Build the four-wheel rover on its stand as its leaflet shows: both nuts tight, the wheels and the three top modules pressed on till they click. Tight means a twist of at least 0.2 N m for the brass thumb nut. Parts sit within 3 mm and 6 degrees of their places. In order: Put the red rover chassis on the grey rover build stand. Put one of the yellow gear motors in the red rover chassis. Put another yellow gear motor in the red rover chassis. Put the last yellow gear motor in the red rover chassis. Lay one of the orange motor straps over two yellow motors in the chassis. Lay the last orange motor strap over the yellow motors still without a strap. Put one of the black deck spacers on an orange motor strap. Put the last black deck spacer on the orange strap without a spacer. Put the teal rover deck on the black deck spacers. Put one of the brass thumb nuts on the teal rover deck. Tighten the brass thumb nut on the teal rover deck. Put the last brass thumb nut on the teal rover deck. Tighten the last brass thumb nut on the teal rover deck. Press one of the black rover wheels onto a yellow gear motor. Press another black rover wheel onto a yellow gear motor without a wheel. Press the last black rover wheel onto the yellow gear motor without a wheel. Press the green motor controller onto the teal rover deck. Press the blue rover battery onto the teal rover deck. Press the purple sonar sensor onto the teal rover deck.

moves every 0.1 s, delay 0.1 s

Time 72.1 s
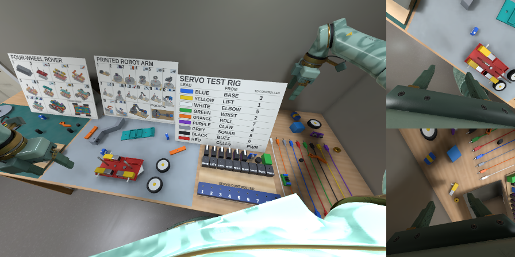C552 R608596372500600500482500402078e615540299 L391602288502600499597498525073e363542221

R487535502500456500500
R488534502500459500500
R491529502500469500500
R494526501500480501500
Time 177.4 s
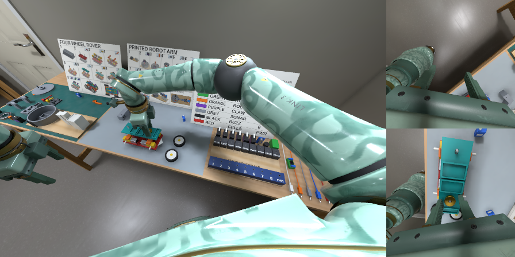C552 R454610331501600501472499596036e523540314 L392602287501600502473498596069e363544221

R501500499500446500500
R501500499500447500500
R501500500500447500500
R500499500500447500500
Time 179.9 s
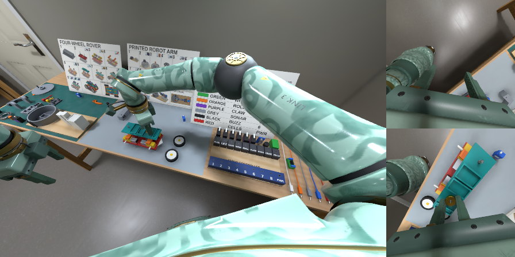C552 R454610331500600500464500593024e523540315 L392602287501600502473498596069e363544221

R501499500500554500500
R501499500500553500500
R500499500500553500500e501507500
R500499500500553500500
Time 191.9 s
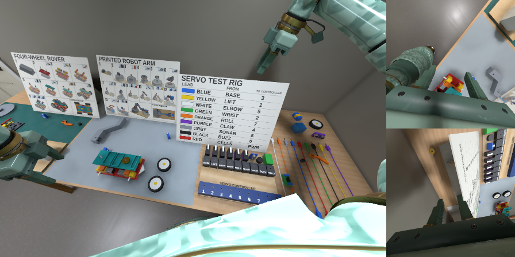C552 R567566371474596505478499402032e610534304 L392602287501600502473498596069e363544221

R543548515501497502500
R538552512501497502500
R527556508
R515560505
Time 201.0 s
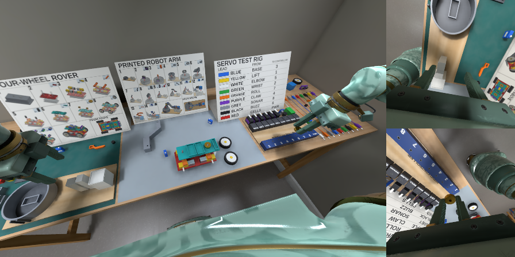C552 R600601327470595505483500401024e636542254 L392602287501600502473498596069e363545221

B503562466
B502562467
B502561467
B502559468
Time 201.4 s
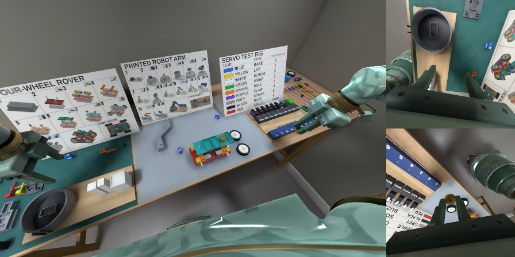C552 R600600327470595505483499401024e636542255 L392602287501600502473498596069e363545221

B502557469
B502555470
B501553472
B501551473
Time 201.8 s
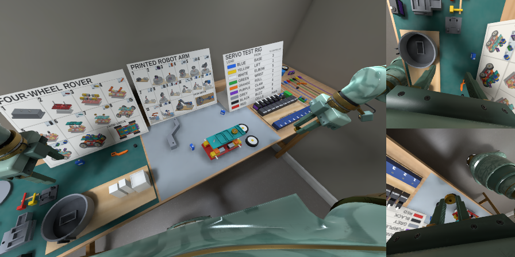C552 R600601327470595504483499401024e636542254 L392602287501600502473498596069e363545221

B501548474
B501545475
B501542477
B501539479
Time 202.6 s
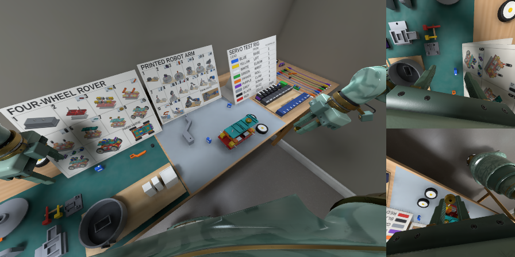C552 R600600327470595505483499401024e636542254 L392602287501600502473498596069e363545221

B500521488
B500517491
B500513493
B500509495
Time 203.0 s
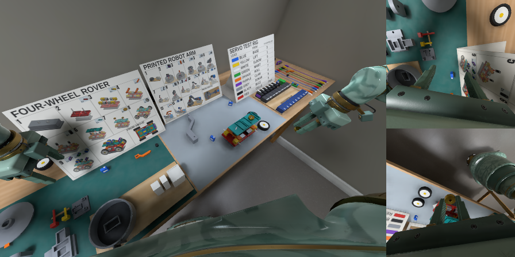C552 R600601327470595504483499401024e636542254 L392602287501600502473498596069e363545221

B500505497
hold
hold
hold
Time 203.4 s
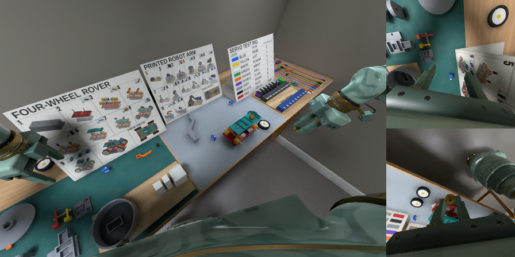C552 R600601327470595504483499401024e636542254 L392602287501600502473498596069e363545221

hold
R495499500500494500500
R489500501500487500500
R480501502500476500500
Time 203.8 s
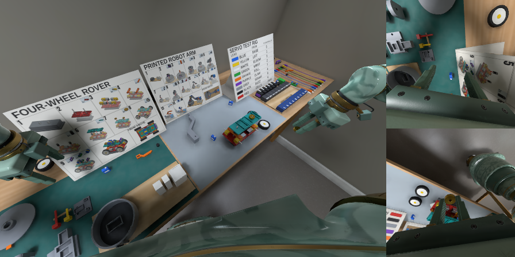C552 R598601327470595502493499400024e636541257 L392602287501600502473498596069e363545221

R472502503500466500500
R467502503500460500500
R467502504500458500500
R467502504500457500500
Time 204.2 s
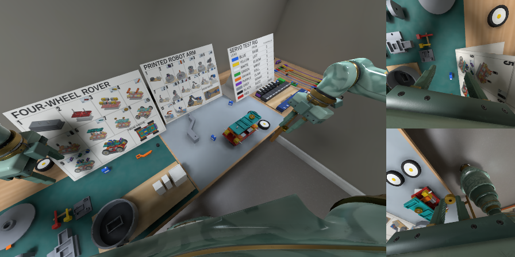C552 R585602328474595486546499411024e632540272 L392602287501600502473498596069e363545221

R467502504500457500500
R467502504500457500500e478495542
R467501504500457500500
R467500505500457500500
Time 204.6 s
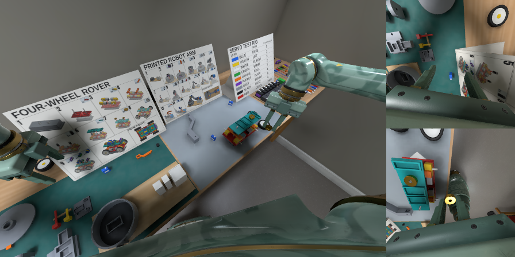C552 R570603330488595472590499457024e623539289 L392602287501600502473498596069e363545221

R468502505500457500500
R468502506500457501500
R468502507500457500500
R469502508500459500500
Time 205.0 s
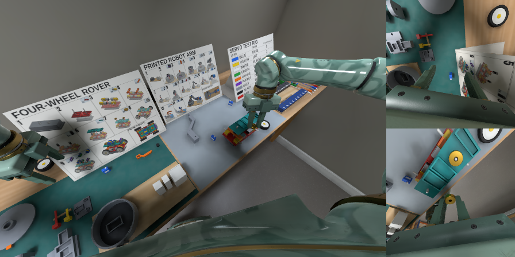C552 R557604332507595470598499519024e609536305 L392602287501600502473498596069e363545221

R472502508500462500490
R479501506500471501500
R487500504501482501500e483493510
R494500502501492500500
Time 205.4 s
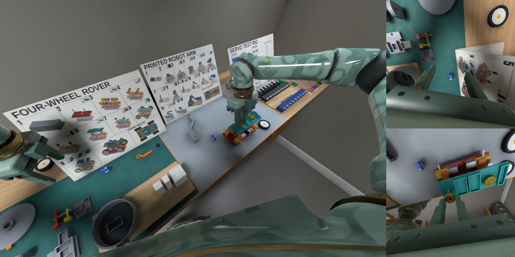C552 R548605335519595476581499559024e598533312 L392602287501600502473498596069e363545221

R499500500500497500500
hold
hold
hold
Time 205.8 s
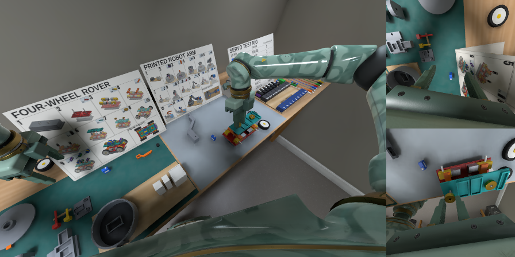C552 R548605335519595476579499561024e597533313 L392602287501600502473498596069e363545221

hold
R500500500498500498500
R501501501496500497500
R501503501496500497500
R501505500
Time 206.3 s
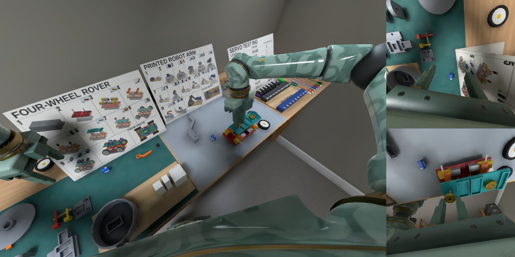C552 R548605335522594473579499561024e595533314 L392602287501600502473498596069e363545221

R501507499
R501508499
R500505500
hold
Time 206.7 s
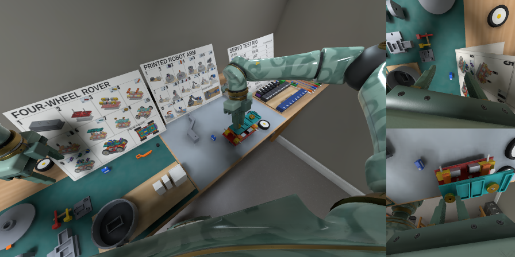C552 R548608335523593472579499561024e594534315 L392602287501600502473498596069e363545221

hold
R500501500500500500515
R500501500500500500512
hold
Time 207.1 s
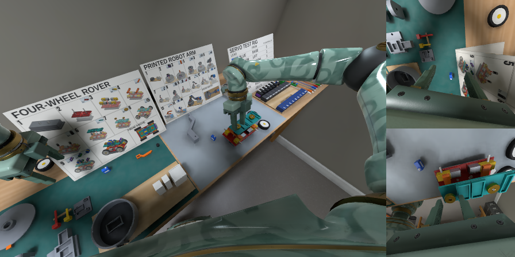C552 R548608335523593471579499561036e594534315 L392602287501600502473498596069e363545221

hold
hold
R500495500502500502500
R500492500506500505500
R500496500512500509500
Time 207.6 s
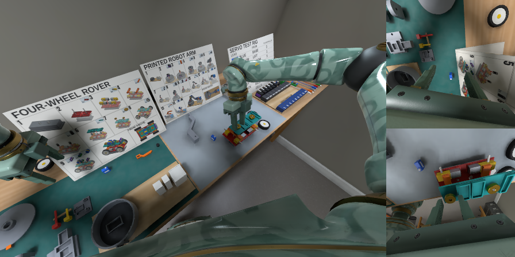C552 R548607335521594474579499561036e597534313 L392602287501600502473498596069e363545221

R500501500516500513500
R499502500516500513500
R499502501513500511500
R499506501508500506500
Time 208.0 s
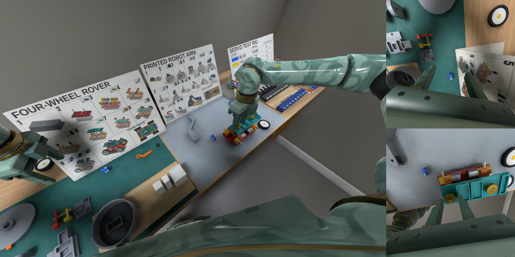C552 R547607336505600495579499561036e608537305 L392602287501600502473498596069e363545221

R501509500503500503500
R500506500501500501500
R501502500
hold
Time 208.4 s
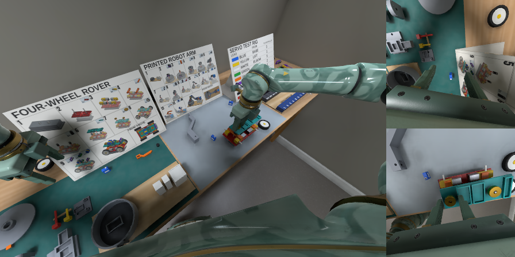C552 R547610336501600500579500561036e610538304 L392602287501600502473498596069e363545221

hold
hold
R500499500500497500500
R500499500500479500500
R500499500500459500500
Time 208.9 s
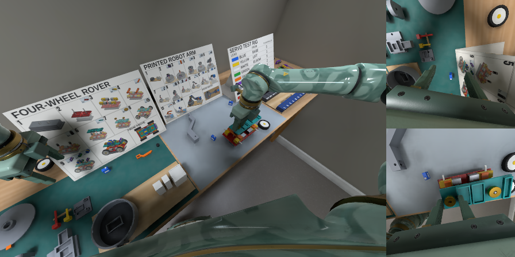C552 R548610336501600500576500565036e610538304 L392602287501600502473498596069e363545221

R500499500500449500500
R500499500500448500500
R500500499500448500500
R500500499500447500500
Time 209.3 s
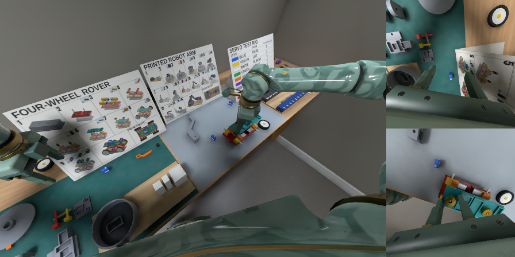C552 R548610336501600501513499599036e610536304 L392602287501600502473498596069e363545221

R500499499500448500500e498491501
R500499500500448500500
R500499500500447500500
R500499500499448500500
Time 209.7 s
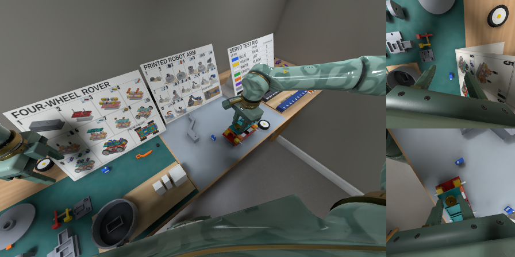C552 R548610337500600501440499580036e609533304 L392602287501600502473498596069e363545221

R500499500500448500500
R500500500500448500500
R500500500500448500500
R500500500500448500500
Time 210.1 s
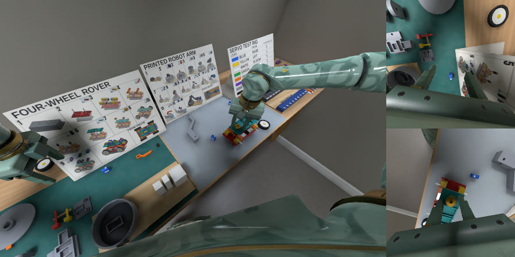C552 R548610337499600500401499515036e608531305 L392602287501600502473498596069e363545221

R500500499500448500500e496491502
R500499499500451500480
R500499500500469500500
R500500500500488500500
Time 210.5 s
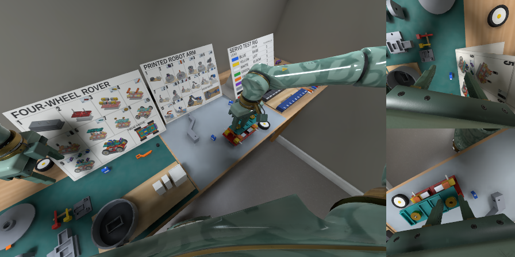C552 R548610337499600500416499446025e607528305 L392602287501600502473498596069e363545221

hold
hold
hold
R500500500500523500500
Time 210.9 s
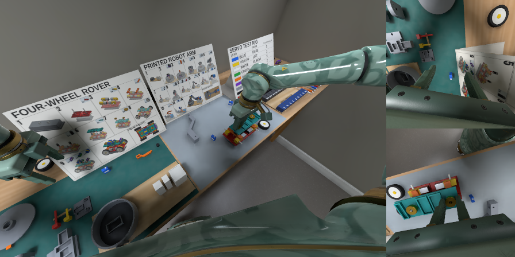C552 R548610337499600500418499442024e607528305 L392602287501600502473498596069e363545221

R500500500500545500500
R501500499500554500500
R501500499500554500500
R501500499500554500500
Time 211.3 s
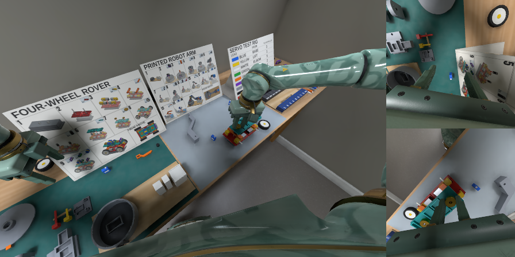C552 R548610337499600501401499511024e608531305 L392602287501600502473498596069e363545221

R500500499500555500500
R500500500500555500500
R501500500500554500500
R501500500500554500500e500503500
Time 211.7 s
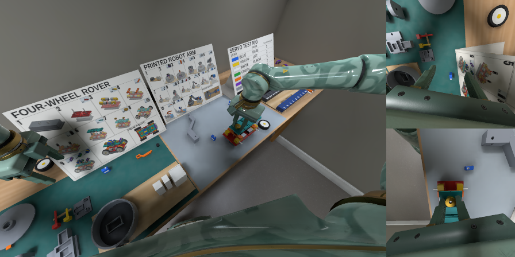C552 R548610337500600501439499579024e609534304 L392602287501600502473498596069e363545221

R501500500500555500500
R501499500500555500500
R501499499500554500500
R500499499500554500500
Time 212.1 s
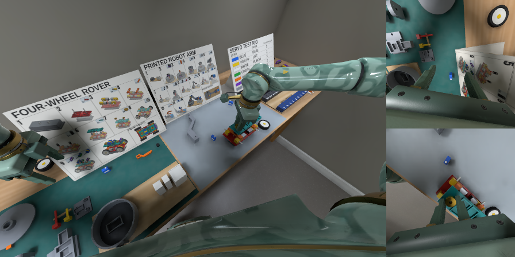C552 R548610336500600500514499599024e610536304 L392602287501600502473498596069e363545221

R500499499500554500500
R500499499499554500500
R501499499499555500500
R500499499500555500500
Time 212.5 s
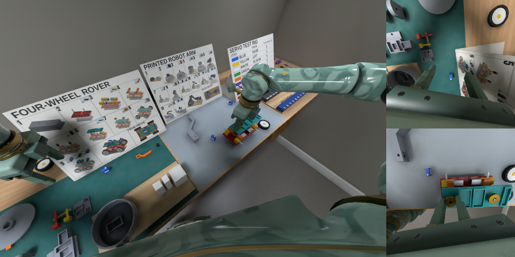C552 R547610336500600499581500558024e610539304 L392602287501600502473498596069e363545221

R500499499500554500500e501503499
R500499499500554500500
R500499500500555499500
R500499500500554499500
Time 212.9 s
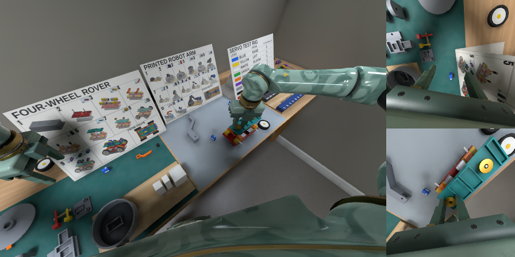C552 R547610337500600499598500482024e611542303 L392602287501600502473498596069e363545221

R500499499500554500500
R500499499500555500500
R500499499500554500500
R500499499500554500500
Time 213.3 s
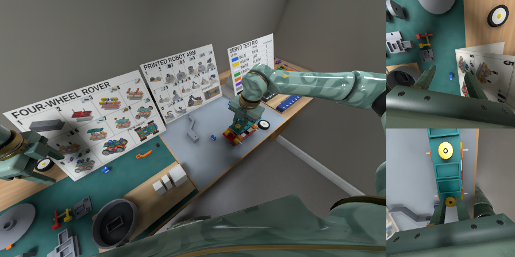C552 R547610337500600500555500417024e611545303 L392602287501600502473498596069e363545221

R500499499500554500500e501504499
R500499500499555500500
R500499500499555500500
R500500499500554500500
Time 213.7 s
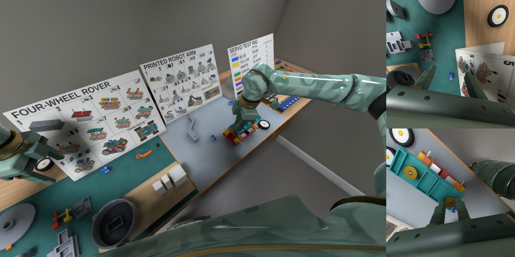C552 R547610337499600499478499402024e611547303 L392602287501600502473498596069e363545221

R501500499500550500500
R501499499500532500500
R501499499500512500500
R500499499500502500500
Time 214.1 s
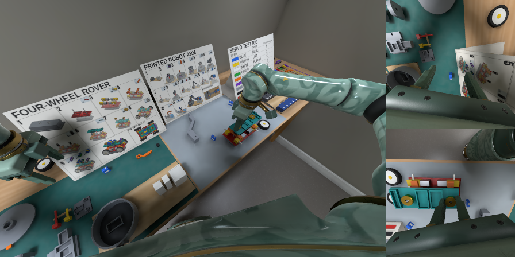C552 R548610337499600500435499424024e611550302 L392602287501600502473498596069e363545221

hold
R500499499500500500514
R500499499500500500511
hold
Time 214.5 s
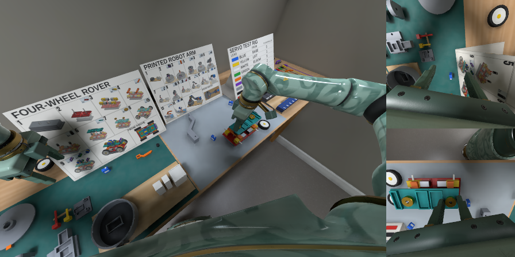C552 R547610337499600500435500424035e611550302 L392602287501600502473498596069e363545221

R500500500
R500500500500496500500
R500500500500478500500
R500499500500459500500
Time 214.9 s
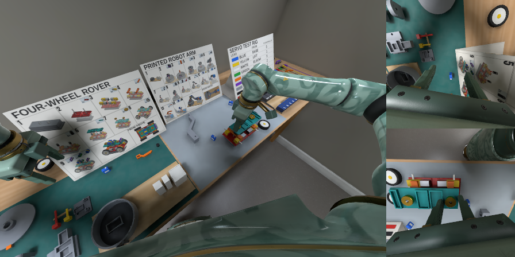C552 R547610337499600500446500416035e611549302 L392602287501600502473498596069e363545221

R500499500500449500500e500489502
R500500499500447500500
R500500500500447500500
R500500500500446500500
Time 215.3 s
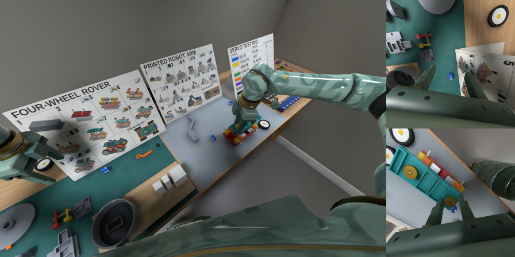C552 R547610337499600499519499402035e611546303 L392602287501600502473498596069e363545221

R500499500500446500500
R500499500500447500500
R500499499500447500500
R500500499500447500500
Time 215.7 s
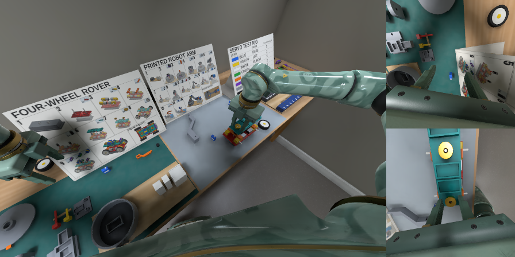C552 R547610337500600499583499444035e611543303 L392602287501600502473498596069e363545221

R500500499500446500500
R500499500500447500500e498490502
R501499500500447500500
R501499500500447501500
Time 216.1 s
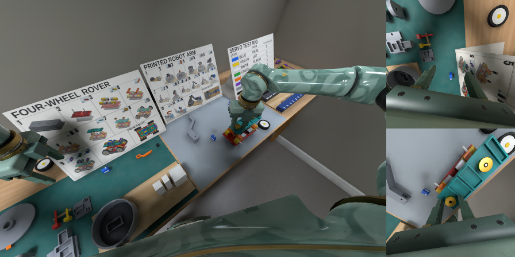C552 R547610336501600499598499520035e610540304 L392602287501600502473498596069e363545221

R501499499500447501500
R500499500500447500500
R500499500500447500500
R500499500500447500500
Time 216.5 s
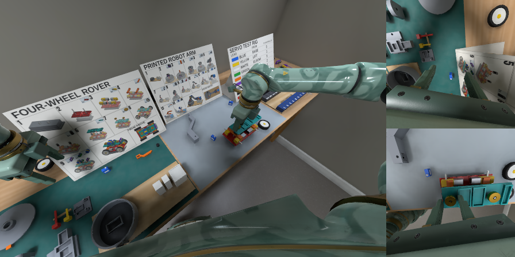C552 R548610336501600500555500583035e610538304 L392602287501600502473498596069e363545221

R500500500500447500500
R500500499500447500500e497491502
R500500500500446501500
R500499500500446500500
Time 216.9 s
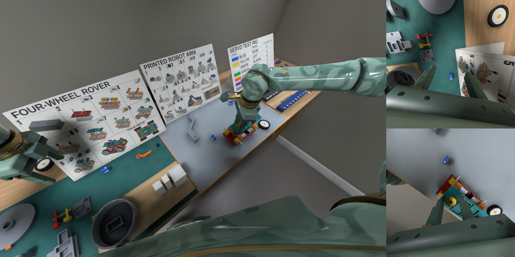C552 R548610336500600500479500598035e609534304 L392602287501600502473498596069e363545221

R501499499500447500500
R500500499500447500500
R500500500500447500500
R500500500500447500500
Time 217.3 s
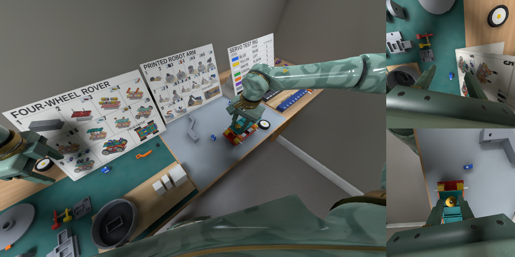C552 R548610337500600501416500555035e609532305 L392601287501600502473498596069e363545221

R500500500500447500500
R500499499500446500500e497491501
R500499499500446500500
R499499500500450500480
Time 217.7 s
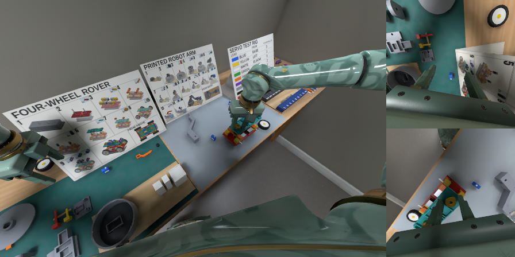C552 R548610337499600501402499479035e608530305 L392602287501600502473498596069e363545221

R500500500500469500500
R500500500500489500500
hold
hold
